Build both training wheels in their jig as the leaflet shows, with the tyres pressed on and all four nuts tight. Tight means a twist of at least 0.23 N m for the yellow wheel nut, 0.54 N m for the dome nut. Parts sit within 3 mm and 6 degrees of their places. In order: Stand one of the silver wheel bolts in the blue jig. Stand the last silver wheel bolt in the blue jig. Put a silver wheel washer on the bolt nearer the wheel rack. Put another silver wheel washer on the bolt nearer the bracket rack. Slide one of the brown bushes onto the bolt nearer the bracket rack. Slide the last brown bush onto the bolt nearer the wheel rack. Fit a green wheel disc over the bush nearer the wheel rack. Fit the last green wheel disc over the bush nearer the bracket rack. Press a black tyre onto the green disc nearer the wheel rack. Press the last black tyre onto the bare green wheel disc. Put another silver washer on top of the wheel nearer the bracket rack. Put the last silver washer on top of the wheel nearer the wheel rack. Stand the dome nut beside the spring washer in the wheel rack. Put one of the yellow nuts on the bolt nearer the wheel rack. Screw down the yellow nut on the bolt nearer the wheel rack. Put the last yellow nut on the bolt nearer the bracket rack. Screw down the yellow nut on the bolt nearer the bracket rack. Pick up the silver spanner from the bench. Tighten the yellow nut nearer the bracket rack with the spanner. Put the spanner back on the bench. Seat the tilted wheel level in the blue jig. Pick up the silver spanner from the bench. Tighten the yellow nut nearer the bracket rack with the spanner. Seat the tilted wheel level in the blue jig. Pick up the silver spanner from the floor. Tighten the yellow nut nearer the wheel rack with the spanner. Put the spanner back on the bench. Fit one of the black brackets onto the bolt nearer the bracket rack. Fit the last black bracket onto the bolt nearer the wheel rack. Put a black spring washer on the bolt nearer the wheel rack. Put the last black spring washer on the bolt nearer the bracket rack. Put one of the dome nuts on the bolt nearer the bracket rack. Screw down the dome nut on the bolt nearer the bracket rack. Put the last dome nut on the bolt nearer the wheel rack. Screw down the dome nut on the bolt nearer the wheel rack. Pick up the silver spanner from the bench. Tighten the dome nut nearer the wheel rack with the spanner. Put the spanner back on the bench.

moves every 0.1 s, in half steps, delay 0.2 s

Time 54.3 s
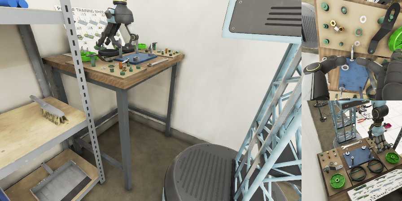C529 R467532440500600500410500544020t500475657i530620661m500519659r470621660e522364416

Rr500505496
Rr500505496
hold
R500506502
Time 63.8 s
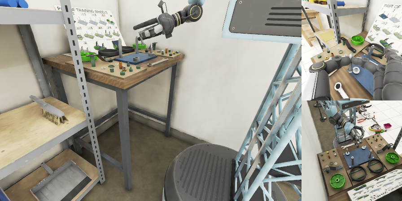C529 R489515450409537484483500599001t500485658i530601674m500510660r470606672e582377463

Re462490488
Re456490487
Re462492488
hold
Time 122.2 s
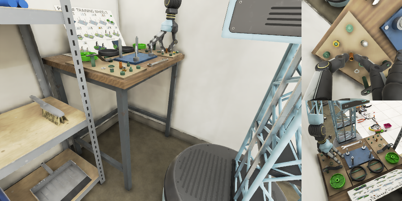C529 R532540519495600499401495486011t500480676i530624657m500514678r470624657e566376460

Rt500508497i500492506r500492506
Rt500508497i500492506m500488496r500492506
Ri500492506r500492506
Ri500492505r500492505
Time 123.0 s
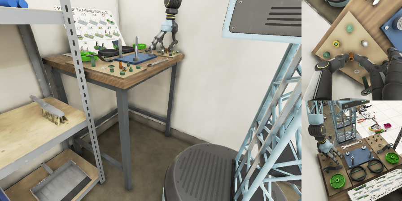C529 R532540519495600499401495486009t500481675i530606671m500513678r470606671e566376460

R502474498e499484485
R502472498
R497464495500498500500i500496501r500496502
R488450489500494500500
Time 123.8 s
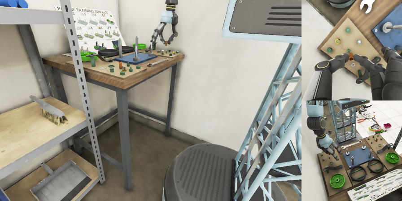C529 R530525516495600500402495481009t500481675i530594676m500513678r470595677e568367451

R449484449498482500500
R448492447500480500500
R450492445500480500500
R450490445500480500500
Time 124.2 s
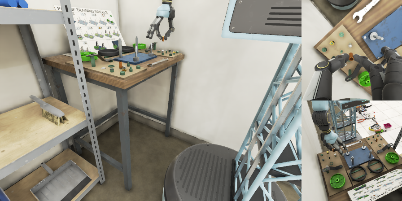C529 R521520507495600499405495469009t500481675i530594676m500513678r470595677e565362445

R448490447498482500500
R448490447498482500500
R456496454500484500500
R470502467500488500500
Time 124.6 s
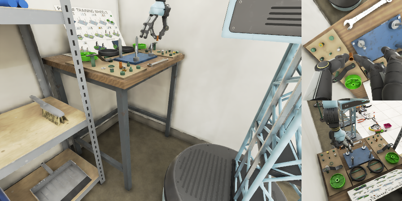C529 R510518496495600498410495457009t500481675i530594676m500513678r470595677e561360440

R482506480
R485508483498496502500
R487508485500496502500
hold
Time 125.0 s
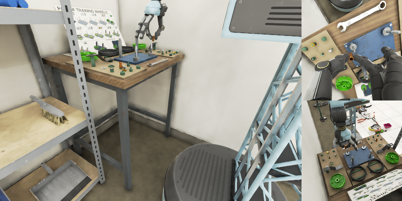C529 R505519490496600497413495451009t500481675i530594676m500513678r470595677e558360439

hold
hold
R499498496
R495498493
hold
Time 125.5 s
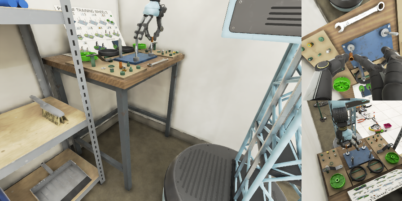C529 R505520489495600497413494450009t500481675i530594676m500513678r470595677e558360439

R498502498
R500504500
R500506500
R500506500
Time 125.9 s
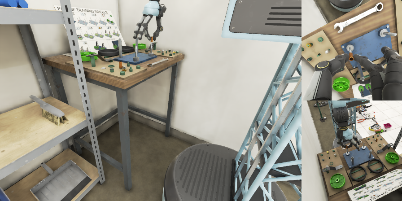C529 R504520488495600497413494450009t500481675i530594676m500513678r470595677e558360439

R500506500
R500506498
R500506498
R500506500
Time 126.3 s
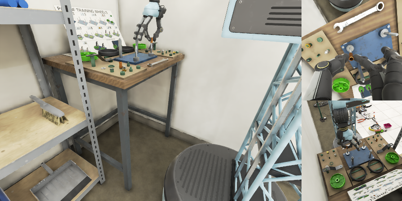C529 R504521488495600497413494450009t500481675i530594676m500513678r470595677e557361440

R500506500
hold
R500500500
hold
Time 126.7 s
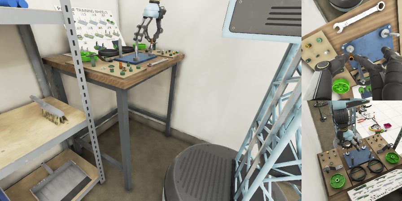C529 R504522488495600497413494450009t500481675i530594676m500513678r470595677e557361440

hold
R500506500
R500512500
R500516500
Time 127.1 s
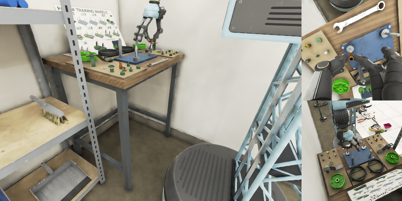C529 R504522488495600497413494450009t500481675i530594676m500513678r470595677e557361440

R500516500
R500514498
R500514500
R500516500
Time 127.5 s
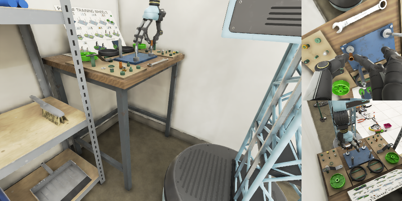C529 R504525488495600497413494450009t500481675i530594676m500513678r470595677e556363442

R500516500
R500516500
R500512500
R500508500
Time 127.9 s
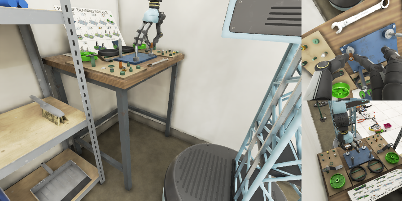C529 R504529488495600497413494450009t500481675i530594676m500513678r470595677e555365444

hold
hold
hold
Rt500504499m500494498
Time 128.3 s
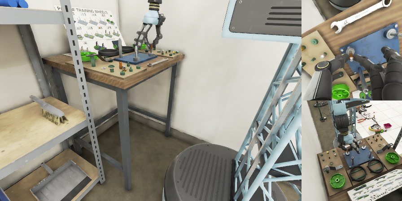C529 R504530489495600497413494450009t500481675i530594676m500513678r470595677e554365444

Rt500499500m500499500
Rm500501500
hold
Rt500499500m500501500
Rt500499500i500502499m500501500r500502499
Rt500495500i500506498m500506500r500506497
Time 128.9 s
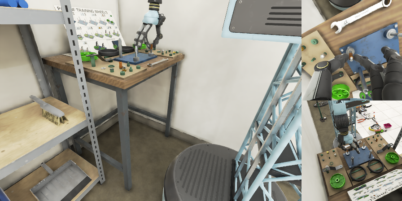C529 R504530489495600497413494450012t500479676i530594676m500515678r470595677e554365444

Rt500491500i500517491m500510500r500517491
Rt500492500i500520489r500517490
Rt500496500i500519488r500516490
Ri500514490r500513490
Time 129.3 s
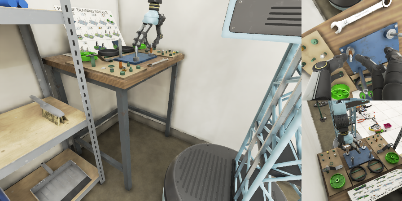C529 R504530489495600497413494450027t500473676i530608669m500523678r470608670e554365444

Rt500501500i500509492r500512491
Ri500506495
Rr500505496
Ri500502498r500502498
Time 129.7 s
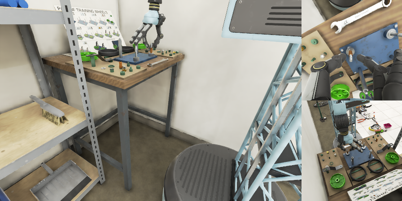C529 R504530489495600497413494450030t500472676i530622659m500525678r470622659e554365444

hold
hold
R500486498r500503497
R500470498
R500458498
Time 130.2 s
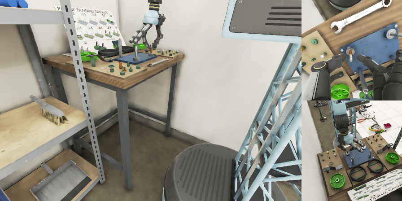C529 R504530488495600497413494450030t500472676i530624657m500525678r470621660e554365444

R499460496500498500500
R492470478500492498500
R484480460500484498500
R476484448500480500500
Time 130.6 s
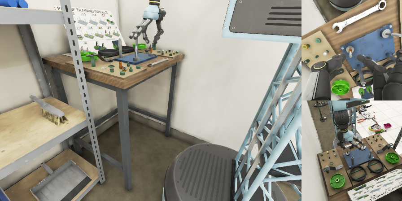C529 R504522488495600497414494449030t500472676i530624657m500525678r470622659e557360439

R475486444500480500500
R468490434498480500500
R459496422498480500500
R453502417500480500500
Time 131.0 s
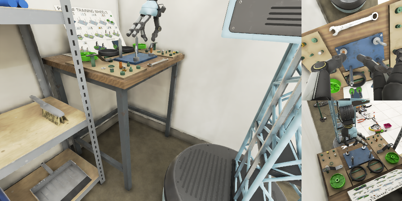C529 R499519477496600497421495438030t500472676i530624657m500525678r470622659e555357434

R455500418500480500500
R454500415500478500500
R451502417500478500500
R451504417498478500500
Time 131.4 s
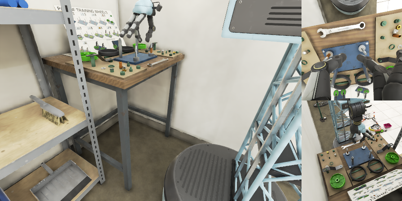C529 R490519460497600497431495428030t500472676i530624657m500525678r470622659e550355428

R453502417498480500500
R456502416498480502500
R456502414500478502500
R456502414500478500500
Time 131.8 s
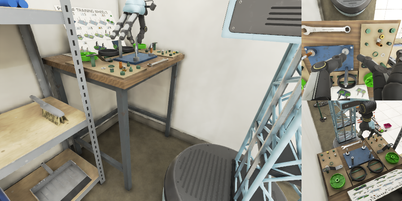C529 R481519443497600496443495418030t500472676i530624657m500525678r470622659e544355422

R457504418500480500500
R464520434500486500500
R473536452498492500500
R475548462498494500500
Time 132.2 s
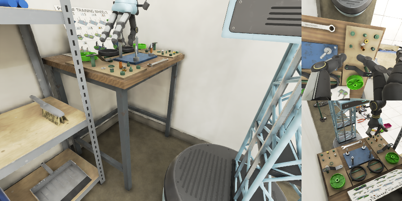C529 R472520426498600496455495411030t500472676i530624657m500525678r470622659e536356417

R478548467
R486548477500498502500
R496548491
R500548500
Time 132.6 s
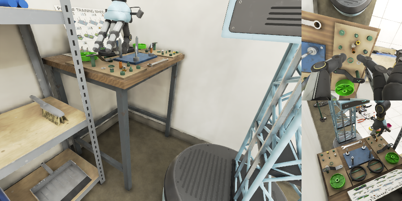C529 R467530418498600495459495409030t500472676i530624657m500525678r470622659e526362417

R502546500
R500530500
hold
hold
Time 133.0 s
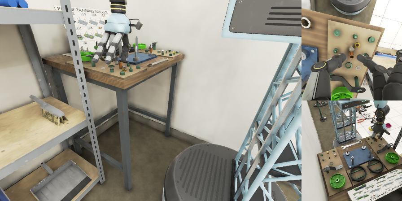C529 R467539418498600495459494409030t500472676i530624657m500525678r470622659e520367419

hold
hold
R500500498t500503500m500497500r500503498
Rt500503499i500499501m500495498r500502498
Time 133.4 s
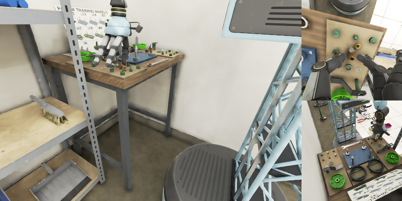C529 R467540418498600495459494409030t500472676i530624657m500525678r470622659e520367419

R498500498t500501500i500501500m500498500r500502498
Rt500503500m500496500
Rt500504501m500497501
Rm500495500
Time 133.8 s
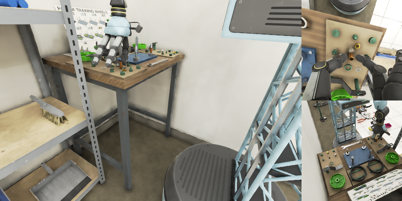C529 R467540417498600495459494409024t500474675i530625656m500522678r470624657e520367419

Rt500505500m500495500
Rt500505500m500495500
Rt500506500m500495500
Rt500505500m500495500
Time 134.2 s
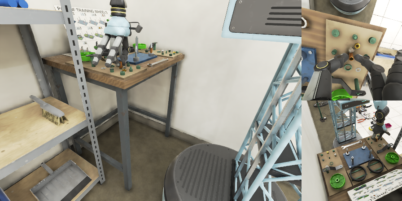C529 R467540417498600495459494409014t500480676i530625657m500516678r470624657e520367419

Rt500501499m500497499
Rt500504498i500497502m500492496r500497503
Rt500507497i500493506m500487494r500493506
Rt500509496i500493506m500487494
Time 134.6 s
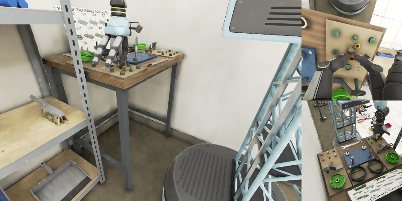C529 R467540417498600495459494409010t500481676i530624657m500515678r470624657e520367419

Ri500492506m500487495r500492506
Ri500492506r500492506
Ri500492506r500492506
Rt500508497i500492505r500492505
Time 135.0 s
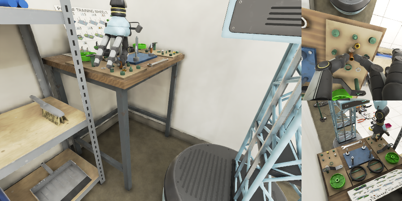C529 R467540417498600495459494409009t500482675i530615665m500514678r470615665e520367419

Ri500492505r500492505
Ri500492505r500492505
Ri500492505r500492505
Ri500492505
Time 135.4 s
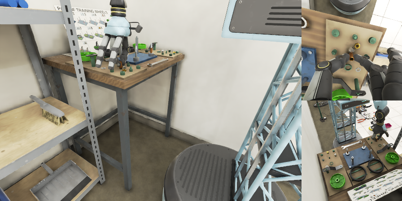C529 R467540417498600495459494409009t500482675i530606671m500514678r470606671e520367419

hold
R500494500
R500482500
R502474500i500500499
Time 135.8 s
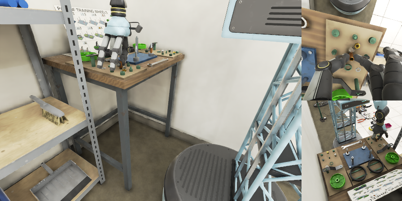C529 R467540417498600495459494409009t500482675i530598675m500514678r470600675e520367419

R502470500
R503464505
R505452513500504500500i500497501
R510440520500506500500
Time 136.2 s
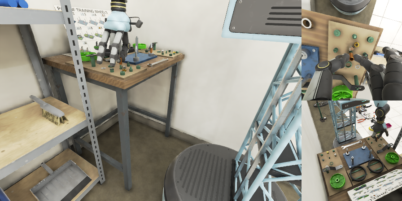C529 R467534418498600495459495409009t500482675i530598675m500514678r470600675e525363418

R510436522500508500500e550464486
R514448533500512498500
R518470551500518498500
R528488565498524500500
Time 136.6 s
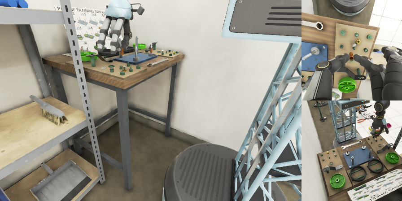C529 R469522422497600496454495412009t500482675i530595676m500514678r470600675e534356416

R530492571498526500500
R531492569500526500500
R529492569500526500500
R529492569500526500500
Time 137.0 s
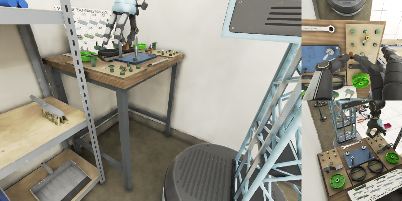C529 R475519436497600496439494421009t500482675i530595676m500514678r470600675e540355420

R530490571500524498500
R525492558502520498500
R516500540502514500500
R509508526500508500500
